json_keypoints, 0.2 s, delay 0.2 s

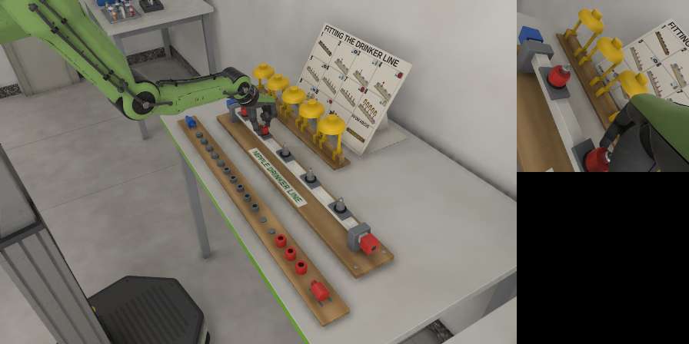R 589 -92 96, 5 -14 -99, 94 35 0, 20, tips 14 22 124, 15 71 126, 6 44 74, -10 40 66. Base. Camera -48 -939 786, 45 63 -63, 78 -62 -7
{"arm": {"points": [582.9, -75.3, 215.0, 570.0, -98.9, 96.4, 607.5, -84.8, 96.3], "thumb": [14.4, 22.4, 124.0], "index": [15.0, 71.0, 125.5], "middle": [6.5, 43.8, 74.4], "ring": [-9.8, 40.4, 66.1]}, "base": [0.0, 0.0, 0.000]}

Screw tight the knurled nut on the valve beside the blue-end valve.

{"arm": {"points": [567.0, -59.2, 209.0, 570.8, -101.9, 95.1, 604.4, -80.2, 95.2], "thumb": [14.5, 22.9, 124.0], "index": [14.9, 70.5, 125.5], "middle": [6.1, 44.0, 74.1], "ring": [-9.8, 40.3, 65.4]}}
